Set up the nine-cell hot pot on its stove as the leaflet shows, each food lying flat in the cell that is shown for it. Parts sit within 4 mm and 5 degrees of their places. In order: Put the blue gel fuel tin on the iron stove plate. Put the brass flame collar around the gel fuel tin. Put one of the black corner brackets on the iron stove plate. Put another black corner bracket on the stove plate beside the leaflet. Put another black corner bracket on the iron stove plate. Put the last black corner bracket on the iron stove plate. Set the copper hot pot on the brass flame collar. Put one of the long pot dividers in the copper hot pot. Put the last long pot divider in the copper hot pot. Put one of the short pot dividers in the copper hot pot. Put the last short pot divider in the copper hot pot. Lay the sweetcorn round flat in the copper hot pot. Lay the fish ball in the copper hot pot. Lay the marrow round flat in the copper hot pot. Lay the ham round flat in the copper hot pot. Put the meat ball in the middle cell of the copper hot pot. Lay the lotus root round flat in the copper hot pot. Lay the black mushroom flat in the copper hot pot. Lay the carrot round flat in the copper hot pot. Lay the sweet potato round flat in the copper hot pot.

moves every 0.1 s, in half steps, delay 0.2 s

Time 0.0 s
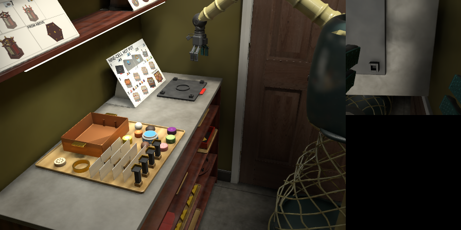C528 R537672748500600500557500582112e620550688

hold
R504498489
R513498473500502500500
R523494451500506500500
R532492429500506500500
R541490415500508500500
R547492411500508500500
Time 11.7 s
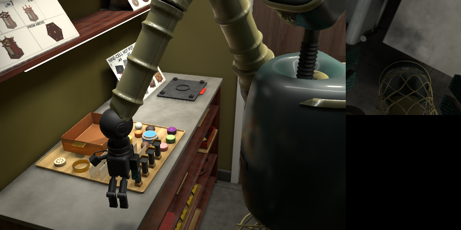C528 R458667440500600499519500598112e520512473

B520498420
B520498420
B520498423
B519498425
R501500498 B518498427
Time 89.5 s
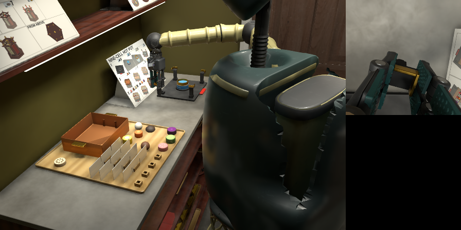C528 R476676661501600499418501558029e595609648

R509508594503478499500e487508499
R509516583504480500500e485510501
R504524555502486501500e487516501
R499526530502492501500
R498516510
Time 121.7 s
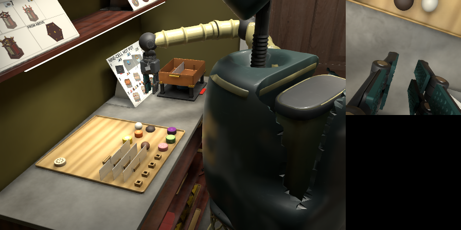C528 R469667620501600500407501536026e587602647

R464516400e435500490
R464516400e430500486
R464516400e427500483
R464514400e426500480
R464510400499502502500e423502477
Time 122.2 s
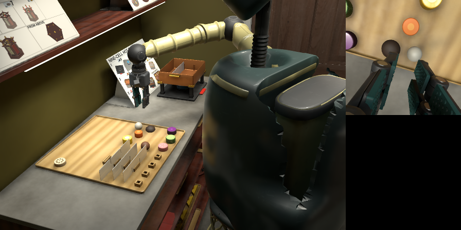C528 R459672592501600500407501536026e569602644

R463510396e417500470
R463514396e418500468
R465514396e416502463
R463514396e413504458
R463514396e415504454
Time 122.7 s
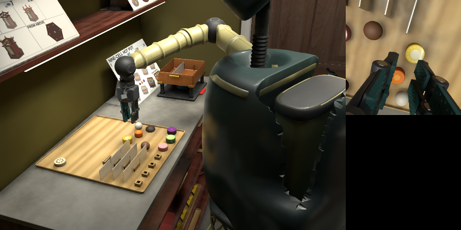C528 R449675564501600500407500537026e546601636

R463514402e418506451
R466518405e423510451
R472528412e430518454
R477536422e439518457
R485540451e460522471
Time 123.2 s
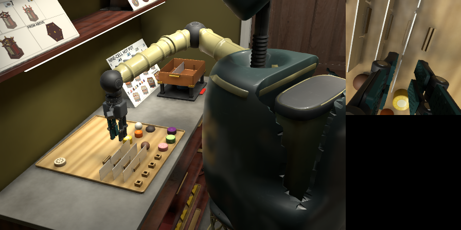C528 R439680536501600500407501537026e523603623

R492538476e478522485
R498522493e491514495
hold
hold
hold
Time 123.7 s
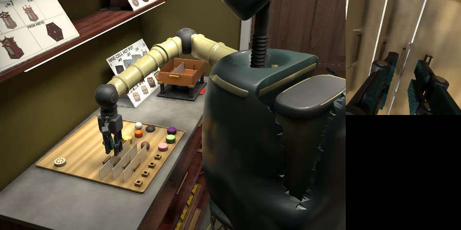C528 R436688527500600500407500537026e513608616

R500500500
hold
R500500500
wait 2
R500518504
R500534504
R500544504e497524501
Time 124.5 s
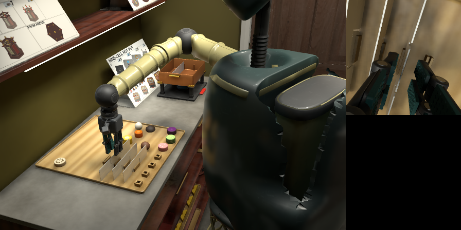C528 R436688527500600500407500537026e513608616

R499544502e496530500
R500530500e496518499
R500516500e498512499
hold
R500502500
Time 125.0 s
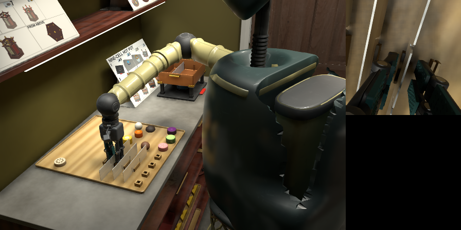C528 R436699528500600500407500537026e512614617

hold
R500500500501502498474
hold
R500500500500500500500
hold
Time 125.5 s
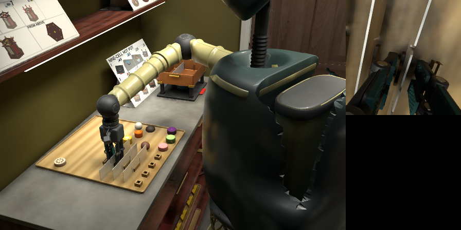C528 R436699528501600500407501537026e512614616

hold
hold
R500488500
R502470501
R506448511e517470511
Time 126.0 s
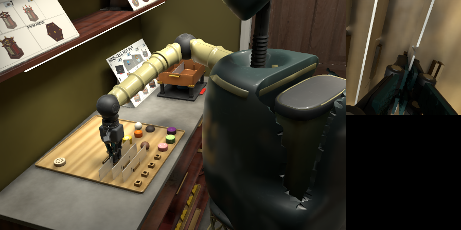C528 R436699528501600500407501537002e512614616

R514434529e531468520
R523434552e551462535
R531446570e563468542
R535458580e574480548
R539468586e578486547
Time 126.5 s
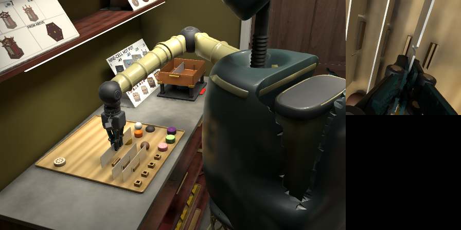C528 R439686534500600500407500538002e519606621

R541474593e584490548
R542478596e588490545
R544478596e589492541
R543478594e589492537
R543480594502498501500e588496532
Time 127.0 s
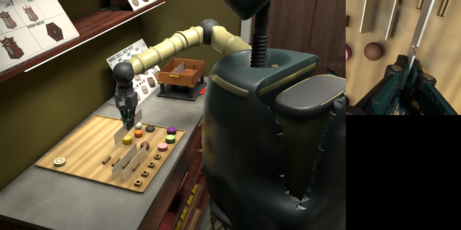C528 R450677559500600499407500537002e542602634

R543480594e586496527
R543480594501500498500e582492521
R543478594e583496519
R543480594e583500517
R544482596e580500514
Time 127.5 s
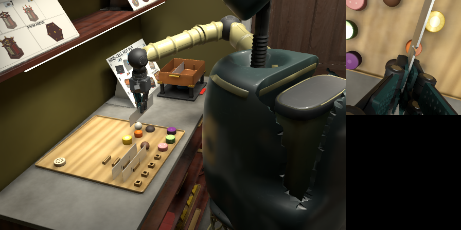C528 R462672585500600500407500537002e567601643

R544480596e577502511
R545476595e579498507
R545474595e571498504
R542474596e568500503
R541476598e562502500
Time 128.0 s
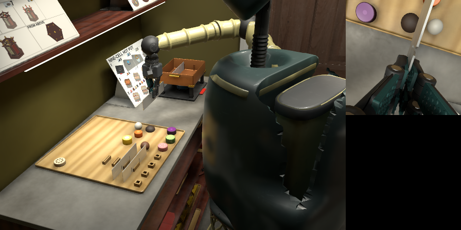C528 R475666612500600499407501537002e590601646

R543480594e558502499
R543478594502498501500e555500498
R543476594e546500497
R544476592e545502496
R545476595e538502496
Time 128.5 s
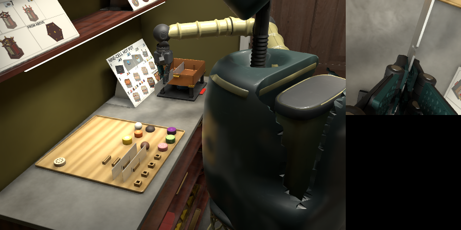C528 R487660639500600500407500536002e607602647

R545476595e534502496
R543478594e525500497
R542480596e523498496
R543480598e516500498
R543478598e514498497
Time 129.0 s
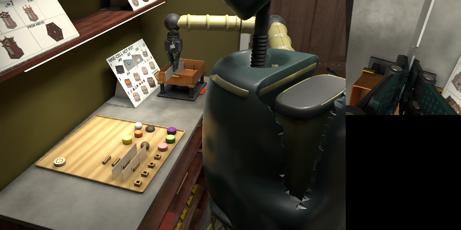C528 R501654668500600499407500536002e619602645

R544478596e509502499
R541484593
R537494587
R532512577
R526534561
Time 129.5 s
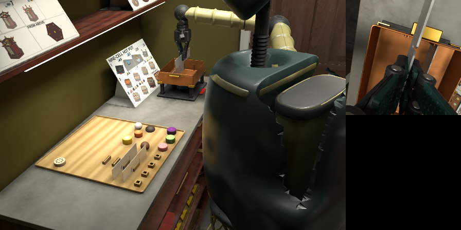C528 R512649693500600499407500536002e622603645

R517546539e499522504
R507544516e500526504
R500530500e501514503
R498512495
R498498495500498500500
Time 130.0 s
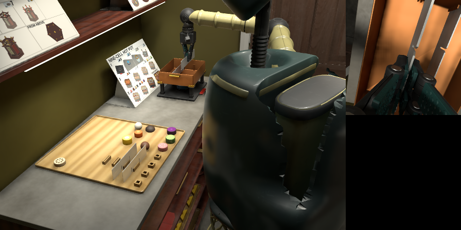C528 R519658707500600500407500536002e621606645

R499496497
hold
R498504499
R499512497
R501522498
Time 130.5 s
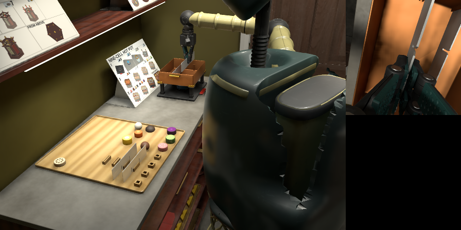C528 R519660707500600500406500535002e622607645

R503534499
R501536498
R499528497
R499512497
hold
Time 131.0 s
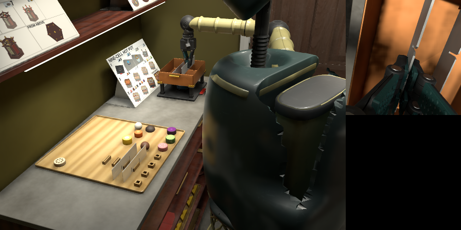C528 R519667707500600500406500535002e622609646

R498504499
hold
R496506500
R493508502
R493508502
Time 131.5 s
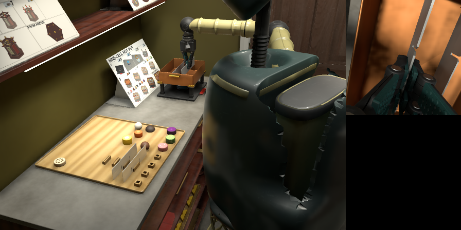C528 R519668707500600500406500535002e622609646

hold
R497498497
R502500494e506508500
R504502495
R501502496500500500500
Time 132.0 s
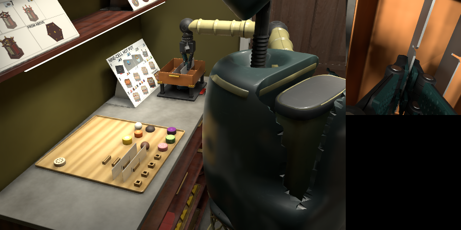C528 R518670707500600500406500535002e621609646

hold
hold
hold
R499510497
R499524497
R499530497
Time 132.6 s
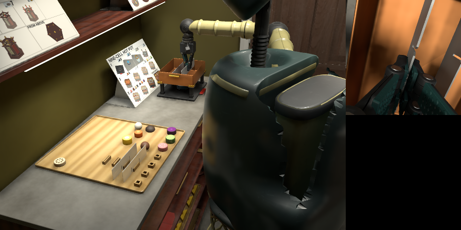C528 R518671707500600500406500535002e622611646

R499528497
R499520497
R499510497500500500514
R499504497500500500509
hold
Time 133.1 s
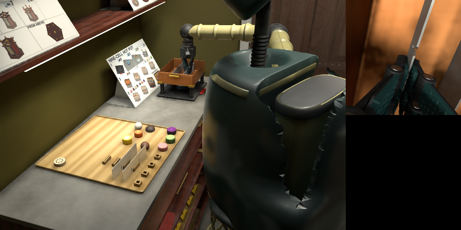C528 R518678707500600500406500535002e621613646

hold
R500494500
R500476500e500498500
R501456498e503492499
R500436496e503480497
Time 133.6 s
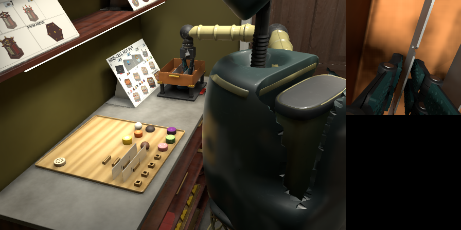C528 R518679707500600500406500535015e621613646

R496424488e501472496
R486430464e501472496
R476444439e503480497
R469466419e505488498
R465488407e503492499
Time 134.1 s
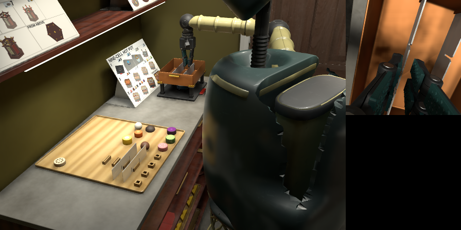C528 R517662704500600500406500535015e622607645

R461504401e498494499
R459510401e493500502
R460512399e486502503
R461514397498502499511e481500504
R461516395e481500504
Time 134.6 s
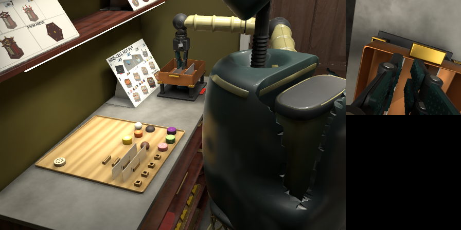C528 R508659679500600501406500535015e623605645

R460516394e477498504
R460516394e473498504
R459516396e464500505
R459516396
R458514398
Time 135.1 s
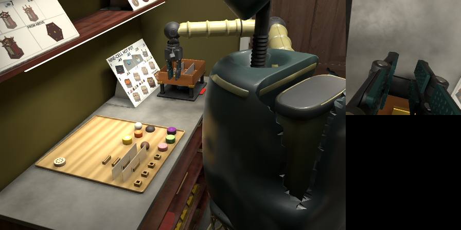C528 R496663648501600501407500536026e615604646

R458512398e451496505
R458514398e445500504
R459516401e439498502
R457514400e434496500
R458514398e430496498
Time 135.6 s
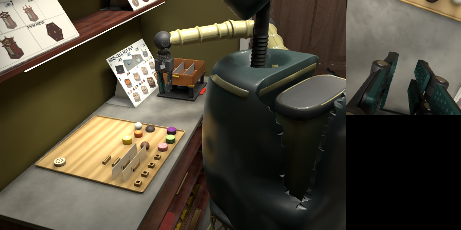C528 R486667623501600501407501536026e603603647

R461514401e429496496
R462514399e426494493
R464514400e424500492
R463514397e415498486
R463514397e416500485
